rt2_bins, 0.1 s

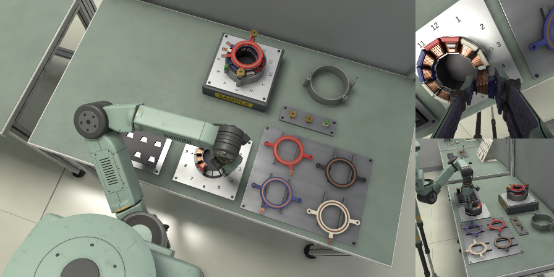R 515 -142 104, 0 0 -100, -50 -87 0, 29. Base. Camera 243 -183 1193, 30 10 -95, 32 -95 0

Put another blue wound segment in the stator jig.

0 129 129 122 128 128 128 212 128 128 128
